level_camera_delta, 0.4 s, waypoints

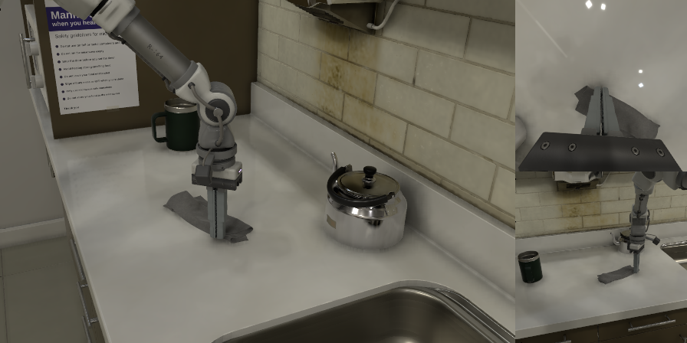R -62 510 843, 0 100 0, -96 0 28, 2. Camera 529, 1 42 91, 100 -2 0

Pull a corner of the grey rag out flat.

R481400517500500500502
